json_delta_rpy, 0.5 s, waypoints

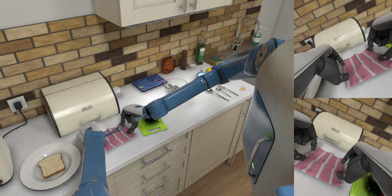R 663 -412 938, 33 4 -94, 72 -66 22, 19, tips 22 38 176, 22 95 178, 9 62 106, -14 57 94, -31 56 84. L 770 -286 939, -1 -33 -94, -72 66 -22, 20, tips 21 -37 177, 22 -95 178, 8 -61 105, -14 -57 94, -30 -56 84. Camera 370 439 1765, 16 -80 -58, -98 -19 -2

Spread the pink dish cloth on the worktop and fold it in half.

{"right": {"position": {"x": 2.0, "y": -2.4, "z": -6.0}, "rotation": {"roll": 4.1, "pitch": 5.2, "yaw": 0.1}, "grip": 0.15, "thumb": {"thumb_x": -2.7, "thumb_y": -1.3, "thumb_z": -0.2}, "index": {"index_x": 0.4, "index_y": 0.0, "index_z": 0.9}, "middle": {"middle_x": -0.4, "middle_y": 0.0, "middle_z": 0.0}, "ring": {"ring_x": 0.0, "ring_y": 0.0, "ring_z": 0.1}, "little": {"little_x": 0.6, "little_y": 0.3, "little_z": -0.2}}, "left": {"position": {"x": 1.7, "y": -1.1, "z": -6.6}, "rotation": {"roll": 4.8, "pitch": 5.1, "yaw": 0.3}, "grip": 0.15, "thumb": {"thumb_x": 0.1, "thumb_y": 0.2, "thumb_z": -0.2}, "index": {"index_x": -0.2, "index_y": 0.1, "index_z": -0.3}, "middle": {"middle_x": -1.0, "middle_y": -0.1, "middle_z": 0.1}, "ring": {"ring_x": 0.0, "ring_y": -0.1, "ring_z": 0.2}, "little": {"little_x": 0.3, "little_y": 0.0, "little_z": 0.0}}}
